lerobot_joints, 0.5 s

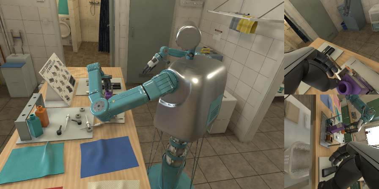R joints 73 61 -65 113 95 -55 -58, 486 -194 185, 46 5 -89, -7 100 2, 59, tips 15 10 124, 21 84 126, 4 84 125. L joints 51 49 -32 103 85 -77 -14, 484 216 167, -8 -14 -99, -60 80 -7, 14, tips 14 -32 125, 24 -61 126, 7 -60 126. Torso joints 356. Base. Camera -350 876 740, 55 -68 -49, -75 -66 8
{"right_j1.pos": 72.9, "right_j2.pos": 61.3, "right_j3.pos": -64.8, "right_j4.pos": 112.5, "right_j5.pos": 95.0, "right_j6.pos": -54.8, "right_j7.pos": -58.0, "right_grip.pos": 61, "right_thumb_x.pos": 15.4, "right_thumb_y.pos": 10.2, "right_thumb_z.pos": 124.3, "right_index_x.pos": 21.3, "right_index_y.pos": 84.1, "right_index_z.pos": 125.7, "right_middle_x.pos": 4.2, "right_middle_y.pos": 83.9, "right_middle_z.pos": 124.9, "left_j1.pos": 50.7, "left_j2.pos": 49.1, "left_j3.pos": -32.3, "left_j4.pos": 102.6, "left_j5.pos": 84.9, "left_j6.pos": -77.3, "left_j7.pos": -14.4, "left_grip.pos": 15, "left_thumb_x.pos": 13.9, "left_thumb_y.pos": -31.6, "left_thumb_z.pos": 124.7, "left_index_x.pos": 23.5, "left_index_y.pos": -60.7, "left_index_z.pos": 125.7, "left_middle_x.pos": 6.5, "left_middle_y.pos": -60.3, "left_middle_z.pos": 125.6, "t1.pos": 356.2, "forward.pos": 0.0, "left.pos": 0.0, "turn_left.pos": 0.0}

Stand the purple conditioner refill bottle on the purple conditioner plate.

{"right_j1.pos": 74.8, "right_j2.pos": 44.8, "right_j3.pos": -67.9, "right_j4.pos": 113.1, "right_j5.pos": 82.3, "right_j6.pos": -54.4, "right_j7.pos": -57.5, "right_grip.pos": 72, "right_thumb_x.pos": 15.2, "right_thumb_y.pos": 5.6, "right_thumb_z.pos": 124.3, "right_index_x.pos": 21.1, "right_index_y.pos": 88.2, "right_index_z.pos": 125.5, "right_middle_x.pos": 4.1, "right_middle_y.pos": 88.0, "right_middle_z.pos": 125.1, "left_j1.pos": 50.0, "left_j2.pos": 49.4, "left_j3.pos": -32.8, "left_j4.pos": 102.8, "left_j5.pos": 85.0, "left_j6.pos": -76.2, "left_j7.pos": -14.5, "left_grip.pos": 16, "left_thumb_x.pos": 17.9, "left_thumb_y.pos": -30.6, "left_thumb_z.pos": 124.7, "left_index_x.pos": 23.5, "left_index_y.pos": -60.7, "left_index_z.pos": 125.7, "left_middle_x.pos": 6.1, "left_middle_y.pos": -60.0, "left_middle_z.pos": 125.6, "t1.pos": 357.6, "forward.pos": 0.1, "left.pos": 0.0, "turn_left.pos": 0.0}
